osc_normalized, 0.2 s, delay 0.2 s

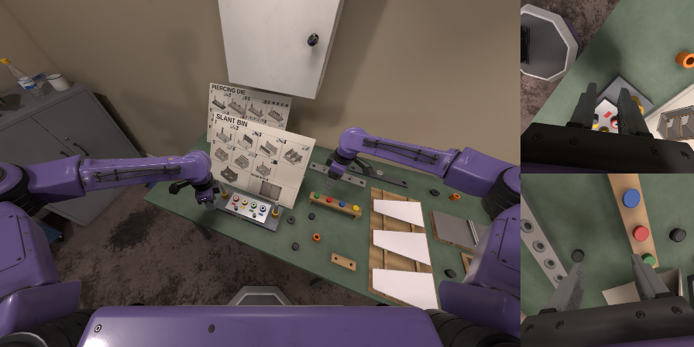R 541 -287 100, -1 1 -100, -83 56 1, 66. L 444 181 91, 0 0 -100, 99 13 0, 31. Base. Head 0 52. Camera 125 0 673, 62 0 -79, 0 -100 0

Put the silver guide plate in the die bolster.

[0.206, -0.148, -0.086, 0.006, 0.000, 0.058, -0.41, 0.000, 0.000, 0.000, 0.000, 0.000, 0.000, 0.33, 0.000, 0.000, 0.000, 0.000, 0.000]
